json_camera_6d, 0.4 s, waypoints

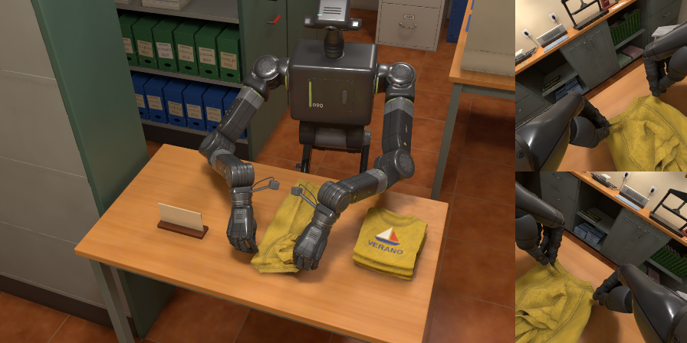R -11 226 1624, 25 76 60, -23 65 -73, 0, tips 14 53 122, 22 48 125, 4 46 125, -12 47 121, -28 49 109. L 117 256 1575, -13 68 72, 49 -59 64, 0, tips 16 -38 125, 22 -49 125, 4 -49 125, -12 -46 121, -28 -49 109. Base. Camera 1260, -5 -77 -64
{"right": {"position": [-0.011, 0.226, 1.624], "rotation": [0.940, -0.049, -0.337, -0.228, 0.646, -0.729], "gripper": 0.000, "thumb": [0.014, 0.053, 0.122], "index": [0.022, 0.048, 0.125], "middle": [0.004, 0.046, 0.125], "ring": [-0.012, 0.047, 0.121], "little": [-0.028, 0.049, 0.109]}, "left": {"position": [0.117, 0.256, 1.575], "rotation": [-0.861, -0.438, 0.258, 0.492, -0.586, 0.644], "gripper": 0.000, "thumb": [0.016, -0.038, 0.125], "index": [0.022, -0.049, 0.125], "middle": [0.004, -0.049, 0.125], "ring": [-0.012, -0.046, 0.121], "little": [-0.028, -0.049, 0.109]}, "base": [0.000, 0.000, 0.000]}

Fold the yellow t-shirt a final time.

{"right": {"position": [-0.009, 0.218, 1.623], "rotation": [0.939, -0.047, -0.339, -0.231, 0.643, -0.730], "gripper": 0.001, "thumb": [0.014, 0.043, 0.124], "index": [0.022, 0.050, 0.126], "middle": [0.004, 0.050, 0.125], "ring": [-0.012, 0.051, 0.121], "little": [-0.028, 0.053, 0.109]}, "left": {"position": [0.119, 0.250, 1.573], "rotation": [-0.859, -0.441, 0.260, 0.494, -0.584, 0.644], "gripper": 0.000, "thumb": [0.018, -0.061, 0.115], "index": [0.019, -0.035, 0.119], "middle": [0.004, -0.044, 0.122], "ring": [-0.012, -0.046, 0.121], "little": [-0.028, -0.049, 0.109]}, "base": [0.000, 0.000, 0.000]}
